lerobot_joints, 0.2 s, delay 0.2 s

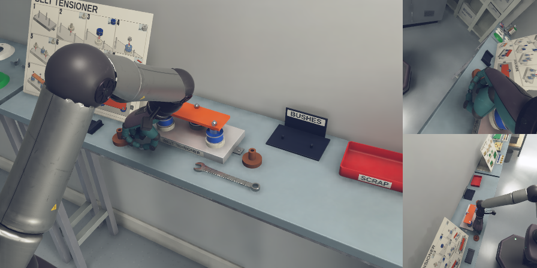R joints 16 39 20 88 27 63 -112, 529 90 887, 0 0 -100, -14 99 0, 2, tips 18 34 106, 19 58 108, 7 44 67, -10 40 60, -21 40 53. Torso joints 606. Base. Camera -100 -523 1641, 64 43 -64, 52 -85 -6
{"j1.pos": 16.2, "j2.pos": 39.0, "j3.pos": 20.0, "j4.pos": 88.2, "j5.pos": 27.3, "j6.pos": 62.7, "j7.pos": -112.4, "grip.pos": 2, "thumb_x.pos": 17.9, "thumb_y.pos": 34.0, "thumb_z.pos": 105.9, "index_x.pos": 18.9, "index_y.pos": 57.8, "index_z.pos": 107.8, "middle_x.pos": 6.6, "middle_y.pos": 43.7, "middle_z.pos": 67.0, "ring_x.pos": -9.8, "ring_y.pos": 40.1, "ring_z.pos": 59.6, "little_x.pos": -21.2, "little_y.pos": 39.9, "little_z.pos": 53.5, "t1.pos": 606.1, "forward.pos": 0.0, "left.pos": 0.0, "turn_left.pos": 0.0}

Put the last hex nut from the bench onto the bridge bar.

{"j1.pos": 16.2, "j2.pos": 38.5, "j3.pos": 20.1, "j4.pos": 88.0, "j5.pos": 27.2, "j6.pos": 63.3, "j7.pos": -112.0, "grip.pos": 0, "thumb_x.pos": 18.4, "thumb_y.pos": 38.9, "thumb_z.pos": 103.3, "index_x.pos": 19.7, "index_y.pos": 52.1, "index_z.pos": 105.0, "middle_x.pos": 6.6, "middle_y.pos": 44.7, "middle_z.pos": 63.2, "ring_x.pos": -9.7, "ring_y.pos": 42.1, "ring_z.pos": 55.9, "little_x.pos": -21.0, "little_y.pos": 40.5, "little_z.pos": 51.9, "t1.pos": 606.1, "forward.pos": -0.1, "left.pos": 0.0, "turn_left.pos": 0.0}
